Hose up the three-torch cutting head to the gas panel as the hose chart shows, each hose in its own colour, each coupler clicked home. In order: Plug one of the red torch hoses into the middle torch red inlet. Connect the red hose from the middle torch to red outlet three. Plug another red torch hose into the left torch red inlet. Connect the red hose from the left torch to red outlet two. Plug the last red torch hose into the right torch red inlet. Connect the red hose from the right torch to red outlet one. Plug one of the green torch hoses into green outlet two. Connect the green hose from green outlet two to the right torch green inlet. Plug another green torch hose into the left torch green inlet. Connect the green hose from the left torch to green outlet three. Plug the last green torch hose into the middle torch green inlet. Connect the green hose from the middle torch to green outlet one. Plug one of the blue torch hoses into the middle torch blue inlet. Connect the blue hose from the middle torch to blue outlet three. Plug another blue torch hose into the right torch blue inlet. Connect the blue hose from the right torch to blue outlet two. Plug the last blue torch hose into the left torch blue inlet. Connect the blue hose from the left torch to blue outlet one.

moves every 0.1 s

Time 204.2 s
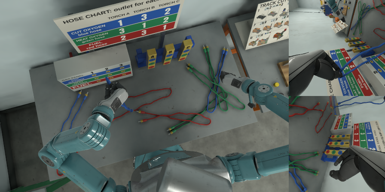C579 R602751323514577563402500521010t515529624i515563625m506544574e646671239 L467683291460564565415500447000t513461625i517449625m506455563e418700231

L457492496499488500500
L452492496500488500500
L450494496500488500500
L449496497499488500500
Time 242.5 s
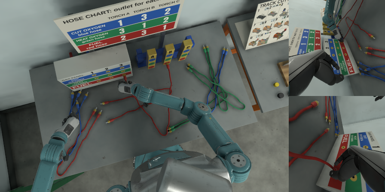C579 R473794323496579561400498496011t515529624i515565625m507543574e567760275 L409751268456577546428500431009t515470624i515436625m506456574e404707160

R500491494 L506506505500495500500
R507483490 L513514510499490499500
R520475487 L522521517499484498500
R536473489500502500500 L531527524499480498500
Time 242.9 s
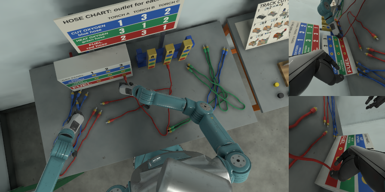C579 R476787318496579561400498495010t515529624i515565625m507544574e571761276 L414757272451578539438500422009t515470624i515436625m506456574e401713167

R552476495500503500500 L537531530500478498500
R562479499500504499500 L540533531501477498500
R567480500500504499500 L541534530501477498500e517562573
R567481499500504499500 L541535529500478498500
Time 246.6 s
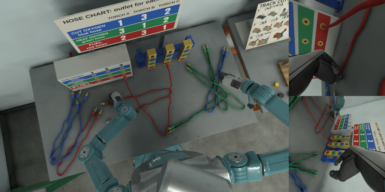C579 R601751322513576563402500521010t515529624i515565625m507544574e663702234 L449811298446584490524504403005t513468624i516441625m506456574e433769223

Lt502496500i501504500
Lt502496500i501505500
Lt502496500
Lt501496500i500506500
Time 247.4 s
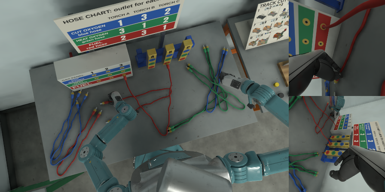C579 R601751322513576563402500521010t515529624i515565625m507544574e663702234 L449811298446584491524505403000t514464625i516445627m506456574e433769223

Lt504474490i505528488m500500497
Lt505466483i507535481
Lm500500497
Lm500500497
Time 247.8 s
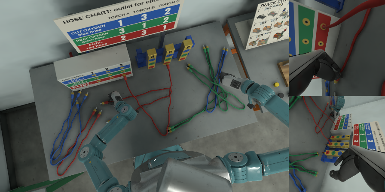C579 R601751322513576563402500521010t515529624i515565625m507544574e663702234 L449811298446584491524504403000t514463625i516446626m506456571e433769223

Lt505466484m500500497
Lm500500497
L499500499m500500497
L500497499m500500497
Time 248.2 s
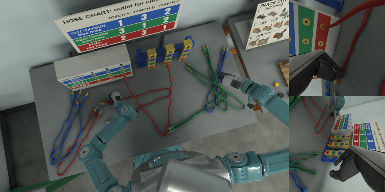C579 R600751322513576563402500521010t515529624i515565625m507544574e663702234 L449811298446584490524504403000t514463625i516446626m506456567e433769223

L500488499500502500500m500500497
L502477499500507500500t504472489i506528487m500500497
L507471500500512499500t503480493i504521492m500500497
L516469502500516499500t502482494i503519493m500499498
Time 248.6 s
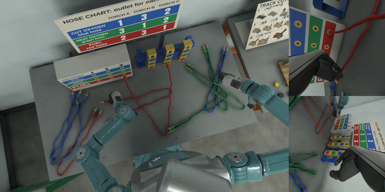C579 R600751322513576563402500521010t515529624i515565625m507544574e663702234 L451801298446584497512504401000t514464625i516446626m507456563e430766222

L524470505499519499500e492487507
L529471507499519499500m500499499e496487511
L531474508499519498500
L533478508499519498500t497481493
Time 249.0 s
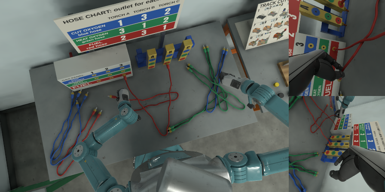C579 R600751322513576563402500521010t515529624i515565625m507544574e663702234 L462791301448585509487503401000t520465626i525448626m506455562e428761226

L534482508499519498500i494516493
L536484508499519499500
L537487509499519499500
L537492510499519498500t495479493
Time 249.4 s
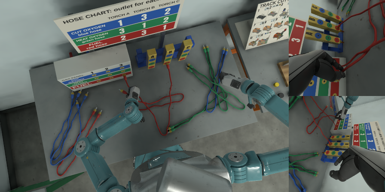C579 R600751322513576563402500521010t515529624i515565625m507544574e663702234 L479784306455586523457502410000t521467626i526450626m506455562e431759232

L537497510499519498500t496478493
L537500510499519499500
L538501509498519499500e512494514
L538502509498519499500i494515494
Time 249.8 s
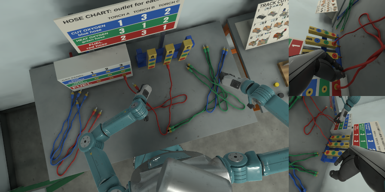C579 R600751322513576563402500521010t515529624i515565625m507544574e663702234 L495784310464587533434501425000t521467626i525450626m506455562e437757237

L538502509499519499500t497474491i495518492
L538502508499519498500t498471490i497522490
L536503510499519498500t502469488i504526487
L534506515499519499500t503466486i506529485
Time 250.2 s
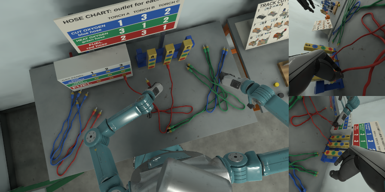C579 R600751322513576563402500521010t515529624i515565625m507544574e663702234 L511785315475588540416501446000t515465626i516448626m506455562e443755243

L526510520498519500500t504464484i507532483
L514515525498519500500t504463483i507534481
L502516526499516499500
L496515522500510499500
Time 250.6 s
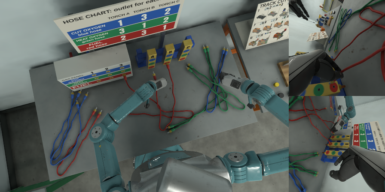C579 R601751322513576563402500521010t515529624i515565625m507544574e663702234 L516790324484589542406499466000t515464626i516447626m506455562e450752248

L495511516500505499500t504464483
L496507510500502500500
L498503506
Lt503467485i506531484
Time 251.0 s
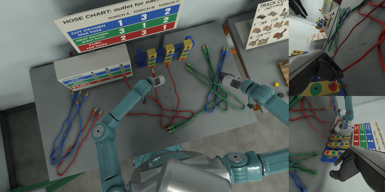C579 R600751322513576563402500521010t515529624i515565625m507544574e663702234 L515794329487589543404500471000t515464626i517447626m506455562e452751249

Lt502474490i504525489
Lt501480493i503519493
hold
hold
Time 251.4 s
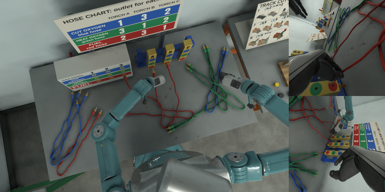C579 R600751322513576563402500521010t515529624i515565625m507544574e663702234 L515794329487589543404500471000t517466626i518448626m506455562e452751249

hold
L499501503493500498500
L498501506485499496500
L498500508483498495500
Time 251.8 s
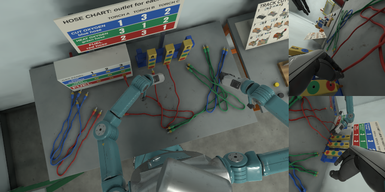C579 R600751322513576563402500521010t515529624i515565625m507544574e663702234 L515794329489594533405499470000t517466626i519448626m506455562e455749251

L499500506485498496500t501475491i502521491
L499500503491499497500t501472490i502524489
L500500501497500499500t502469488i504527487
Lt502471489i504526488
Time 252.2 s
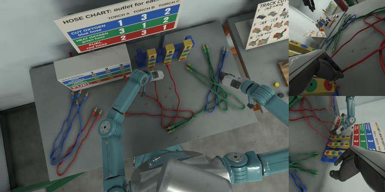C579 R600751322513576563402500521010t515529624i515565625m507544574e663702234 L515795330493598519405499469000t515465626i517448626m506455562e461746254

Lt501479493i503519493
hold
hold
hold
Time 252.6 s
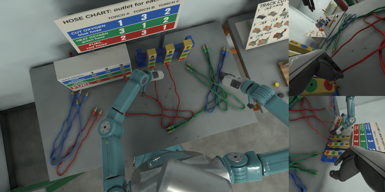C579 R600751322513576563402500521010t515529624i515565625m507544574e663702234 L514795331492598520405499469000t515465626i516447626m506455562e461746254

hold
hold
L500500501
L499501503
L499500504
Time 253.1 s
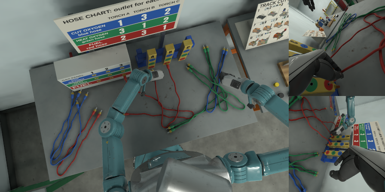C579 R600751322513576563402500521010t515529624i515565625m507544574e663702234 L514795331492598519405499469000t515465626i516447626m506455562e461746254

L499500505
L498499507
L498500507
L498500504
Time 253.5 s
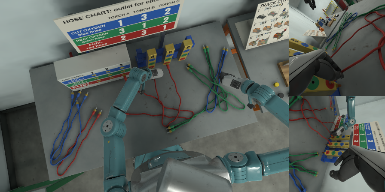C579 R601751322513576563402500521010t515529624i515565625m507544574e663702234 L514795333493598519405499469000t515465626i516447626m506455562e464744255

Lt502476491i504522491
Lt503473490i505525489
Lt503470488i506528487
Lt503467486i506530485
L499499503500501500500t504463482i507534481
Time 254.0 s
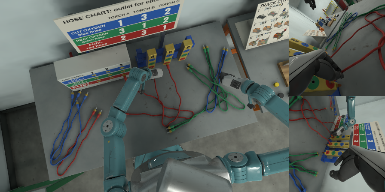C579 R600751322513576563402500521010t515529624i515565625m507544574e663702234 L514795333493598519405499469000t515465626i517448626m506455562e464744255

L498497504500502500500e503492503
L497496506e503489505
L496498508e506490505
L495500510e511491506
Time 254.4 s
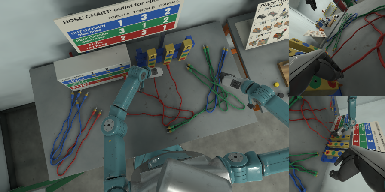C579 R601751322513576563402500521010t515529624i515565625m507544574e663702234 L513794335493598519404499471000t515465626i517448626m506455562e466741256

L495500513e516489505
L495500512e514490505
L495501510e510492503
L496499505e498497501
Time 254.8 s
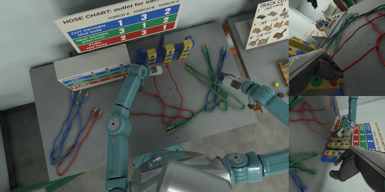C579 R601751322513576563402500521010t515529624i515565625m507544574e663702234 L513794337494598518404499471000t516465626i517448626m506455562e471738258

L499499498502500501500e483501498
L500500495e480501498
L500500497
hold
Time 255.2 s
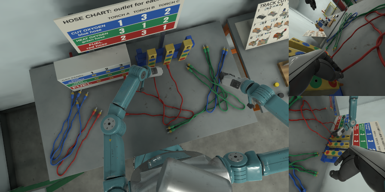C579 R600751322513576563402500521010t515529624i515565625m507544574e663702234 L513794335493598519404499471000t515465626i517448626m506455562e465738257

Lt504463483
Lt503466485i506531484
Lt502473490i504524489m500500499
L500500498t501479493i503518493
L500500497
